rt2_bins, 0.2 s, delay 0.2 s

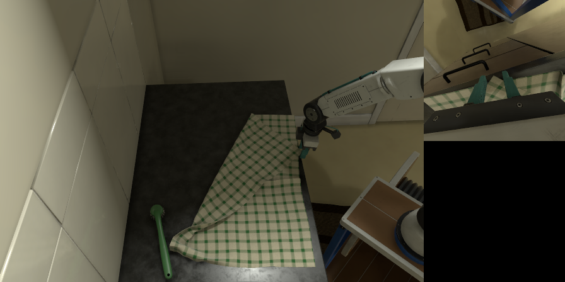R 220 -509 12, 6 -7 -100, 79 62 0, 35. Camera 1033 -153 1096, -44 -46 -77, -69 72 -3

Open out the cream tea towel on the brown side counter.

0 128 128 128 128 128 128 188
